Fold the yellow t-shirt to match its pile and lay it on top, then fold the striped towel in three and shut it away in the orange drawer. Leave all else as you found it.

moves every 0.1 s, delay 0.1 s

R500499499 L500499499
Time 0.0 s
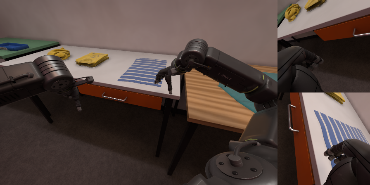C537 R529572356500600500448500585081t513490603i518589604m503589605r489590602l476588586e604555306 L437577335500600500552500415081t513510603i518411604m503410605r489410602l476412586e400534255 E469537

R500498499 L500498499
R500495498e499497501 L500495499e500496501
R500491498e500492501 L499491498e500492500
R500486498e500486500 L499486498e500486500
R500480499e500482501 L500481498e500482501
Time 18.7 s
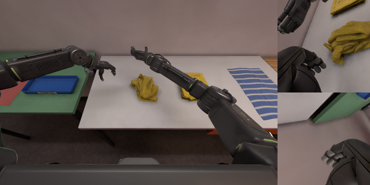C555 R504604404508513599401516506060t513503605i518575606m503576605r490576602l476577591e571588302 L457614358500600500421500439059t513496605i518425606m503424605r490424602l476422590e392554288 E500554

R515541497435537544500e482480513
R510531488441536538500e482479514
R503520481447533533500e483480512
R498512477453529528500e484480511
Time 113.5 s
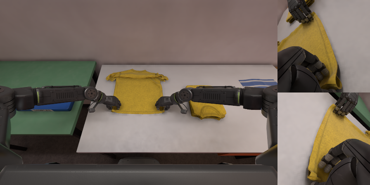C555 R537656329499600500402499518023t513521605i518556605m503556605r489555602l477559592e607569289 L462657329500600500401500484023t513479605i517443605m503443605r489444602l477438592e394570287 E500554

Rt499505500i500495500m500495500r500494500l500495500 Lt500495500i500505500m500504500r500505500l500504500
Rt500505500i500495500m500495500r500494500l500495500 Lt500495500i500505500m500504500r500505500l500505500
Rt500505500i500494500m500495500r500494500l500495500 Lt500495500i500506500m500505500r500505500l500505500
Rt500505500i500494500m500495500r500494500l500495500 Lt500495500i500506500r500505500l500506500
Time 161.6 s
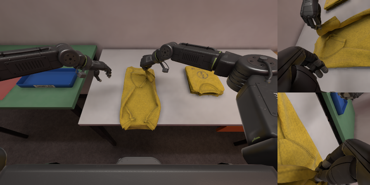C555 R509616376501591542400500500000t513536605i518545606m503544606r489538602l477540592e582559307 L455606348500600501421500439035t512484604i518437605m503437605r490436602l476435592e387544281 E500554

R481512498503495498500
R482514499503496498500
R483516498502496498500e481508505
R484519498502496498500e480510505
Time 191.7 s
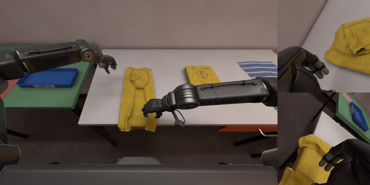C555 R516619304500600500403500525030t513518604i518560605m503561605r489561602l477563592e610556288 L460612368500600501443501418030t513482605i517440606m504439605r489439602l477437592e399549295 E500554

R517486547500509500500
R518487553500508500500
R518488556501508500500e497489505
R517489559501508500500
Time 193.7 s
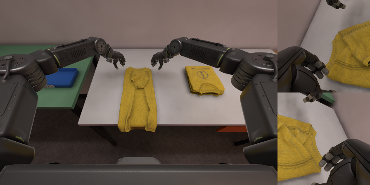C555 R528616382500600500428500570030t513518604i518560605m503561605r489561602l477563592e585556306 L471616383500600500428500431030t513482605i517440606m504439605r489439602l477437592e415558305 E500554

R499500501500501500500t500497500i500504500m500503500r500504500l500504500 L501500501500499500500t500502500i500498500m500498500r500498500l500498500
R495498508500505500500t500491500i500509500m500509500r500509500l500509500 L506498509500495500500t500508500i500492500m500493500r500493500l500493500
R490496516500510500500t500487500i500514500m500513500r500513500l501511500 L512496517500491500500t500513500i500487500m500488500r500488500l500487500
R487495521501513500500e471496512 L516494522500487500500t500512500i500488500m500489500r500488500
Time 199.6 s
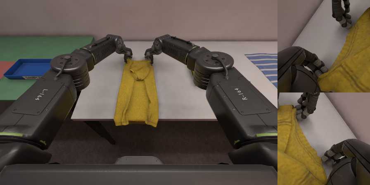C555 R518620400500600500457500590053t512505605i518571605m503571605r489572602l478570593e557560313 L482620402500600500456500410029t513480603i517438605m504439605r489441602l477439592e447562312 E500554

R502500494t500503499i500495500m500495500r500495500 L497500493t501482496i500510499m500507499r500503500l500503500
R502500494t500504500i500495500m500495500r500495500 L497500494t501487496i500508499m500506499r500504500l500504500
R502500494t500504500i500495500m500495500r500495500l500498499 L497500494t500492498i500506499m500505500r500505500l500505500
R502500495t501505500i500495500m500496500r500495500l500495500 L499499494i500506499m500505500r500505500l500505500
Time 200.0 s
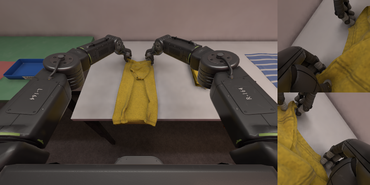C555 R518620399500600500457500590043t512510604i518566605m503565605r489566602l477570591e561559312 L481621400500600501456500410005t514464600i517447604m504446603r489445602l477443592e442561312 E500554

R502500495t501505500i500495500m500496500r500495500l500494500 L499499495t500494498i500506499m500504500r500504500l500504500
Rt501504500i500495500m500496500r500494500l500494500 L499499496t500493498i500507499m500504500r500504500l500504500
R501500497t500504500i500495500m500496500r500494500l500494500 Lt500492497i500508498m500504499r500504500l500503500
Rt500504500i500495500m500496500r500494500l500494500 Lm500504499l500503500
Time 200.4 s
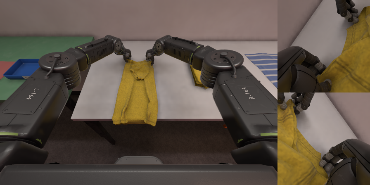C555 R519620398500600500457500590033t512514604i518560605m503560605r489559602l477562591e562559312 L481620399500600501456500410002t515464601i518448604m503449604r489450603l477448592e440561312 E500554

Rt500505500i500495500m500496500r500494500l500495500 Lt500491497i499509498m500505499r500503500l500503500
Ri500495500m500496500r500494500l500495500 Li499509497
Rt500505500i500495500m500496500r500494500l500495500 Lt500490496
Rt500505500i500495500m500496500r500494500l500495500 Lt500489496i500510497m500505499r500502500l500502500
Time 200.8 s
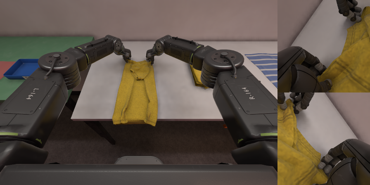C555 R519620398500600500457500590025t512517604i518554605m503556605r489552603l477555592e562559312 L481620399500600501456500410001t515464601i517448605m503451604r489453603l477451592e440561312 E500554

Rt500505500i500495500m500495500r500494500l500495500
Rt500506500i500494500m500495500r500494500l500495500
Rt501506500i500494500m500495500r500494500l500495500 Lt500488495i500512496m501505498r500502500l500502500
R500501498t501507500i500494500m500495500r500494499l500495500
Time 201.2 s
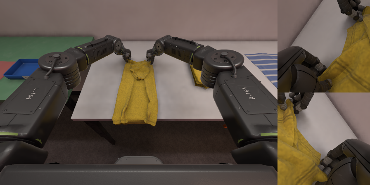C555 R519620398500600500457500590015t512522605i518548606m503550605r489544603l476549592e562559312 L481620399500600501456500410001t515463602i518448605m503452605r489455603l476453592e440561312 E500554

Rt500507500i500493499m500495500r500494499l500495500 L500500498m501506498
Rt500507500i500493499m500495500l501495500
Rt500508499i500493498m500495500l501495500
Rt501509499m500495500l501495500 Lt500487494
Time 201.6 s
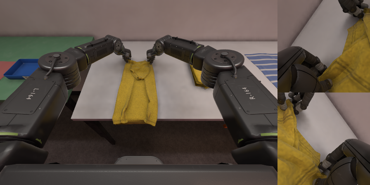C555 R519620398500600500457500590004t512526605i518541605m503545606r489539602l477543592e562559312 L481620399500600501456500410001t515464602i518449605m504452605r489456603l476454592e440561312 E500554

Rt501509499m500494500
Rt501504499m500498499l500498500
Rt501513496i499494498m500497498
Rt502521492i498490495m501494496
Rt503526489i498488494m501493496
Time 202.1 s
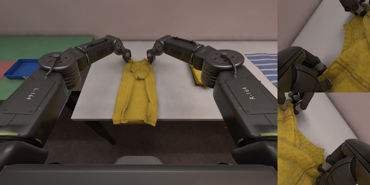C555 R519620398500600500457500590000t512529605i518539605m503542606r489539602l477540592e562559312 L481620399500600501456500410001t515464602i519449605m504452605r489456603l476454592e440561312 E500554

Rt503525490
hold
hold
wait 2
R501494497503500501500 L499494497502500499500
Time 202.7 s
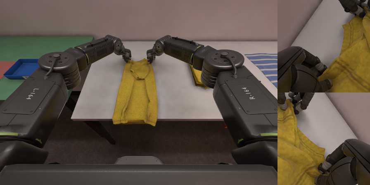C555 R519620398500600500457500590000t511531605i518540605m503542605r489539602l477540592e563559312 L481620399500600501456500410001t515464602i518449605m504452605r489456603l476454592e440561312 E500554

R501488496505500502500 L498487496505500498500
R501482494507500503500 L498482493507500496500
R501480492507500503500 L498480490507500496500e474484497
R500480490507500504500e520483496 L499480489507500496500e477483496
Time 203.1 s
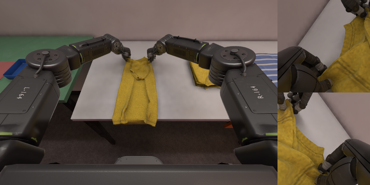C555 R519615397498600507457493590000t511531605i518540605m503542605r489539602l477540592e570554311 L481615398503600508456508411000t515463602i519448605m504453605r489456603l476454592e432556310 E500554

R500482489507500504500 L499481488507500496500e478483495
R500482487508500504500 L499482487507500496500
R500482484508500504500 L499482484508499495500
R501482480508501504500 L499482480508499495500
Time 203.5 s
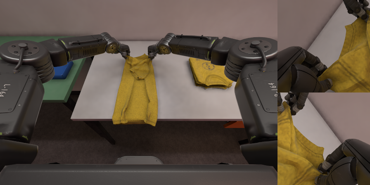C555 R519608393493598517458482589000t511531605i518540605m503542605r489539602l477540592e577547309 L480609394507598517457518412000t515463602i519448605m504453605r489456603l476454592e423549308 E500554

R501482477508501504500 L499482477509499495500
R501483475509501505500 L500484475508499495500
R500484474509501505500 L500484474509499495500
R500486473509501505500 L500486473509499495500
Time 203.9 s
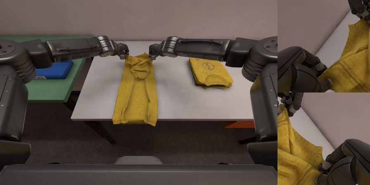C555 R519602386488595528461470587000t511531605i518540605m503542605r489539602l477540592e588547305 L480603387513595528460531414000t515463602i519448605m504453605r489456603l476454592e413548304 E500554

R500487473509501504500 L500487473509499496500
R500489474508501503500 L500489474508499496500
R499491475507500503500e517508490 L500491474507500497500e483508489
R499492475506500503500 L499492475506500497500
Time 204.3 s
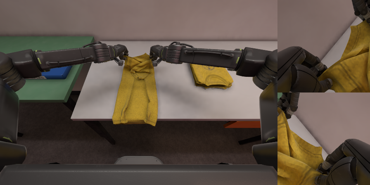C555 R519598377484591537463459584000t511531605i518540605m503542605r489539602l477540592e596550300 L480598378517591538463541417000t515463602i519448605m504453605r489456603l476454592e404552299 E500554

R500493474506500503500 L499493474505500497500
R500493474506501503500 L499493474505499497500
R500493474506501503500 L499493473506499497500
R500494473506501503500 L500494473506500497500
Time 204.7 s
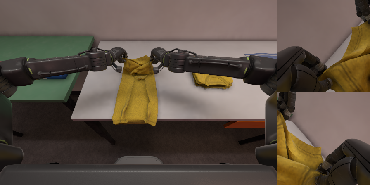C555 R519595368482588544466452581000t511531605i518540605m503542605r489539602l477540592e601554296 L480596369519588544465548420000t515463602i519448605m504453605r489456603l476454592e398556294 E500554

R500495472506500502500 L500495472506500497500
R500497471506500502500e511507490 L500497472506500497500
R500498473505500502500 L499498473505499498500
R500499481503500502500 L500499481504500498500
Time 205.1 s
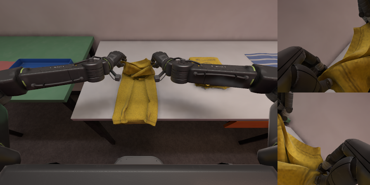C555 R519594359479584551467445577000t511531605i518540605m503542605r489539602l477540592e606557293 L480594360522583551467555423000t515463602i519448605m504453605r489456603l476454592e394560290 E500554

L500499490502500499500
hold
hold
hold
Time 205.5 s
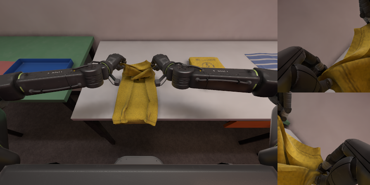C555 R519594357478583552468444576000t511531605i518540605m503542605r489539602l477540592e606557292 L480594358523582552467557424000t515463602i519448605m504453605r489456603l476454592e393561288 E500554

hold
hold
L500500500
L500500501
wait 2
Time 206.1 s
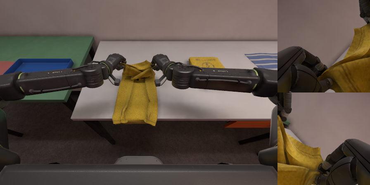C555 R519594357478583552468444576000t511531605i518540605m503542605r489539602l477540592e606557292 L480594358523582552467557424000t515463602i519448605m504453605r489456603l476454592e393561289 E500554

hold
B499500500
B492500500
B479500500
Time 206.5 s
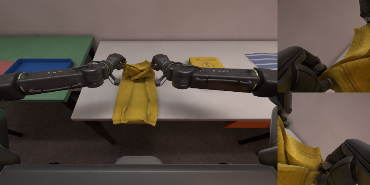C555 R519594357478583551468444577000t511531605i518540605m503542605r489539602l477540592e606557291 L480595358523583552467556424000t515463602i519448605m504453605r489456603l476454592e393561288 E500554

L500498496 B464500500
B452500500
B444500500
B440500500
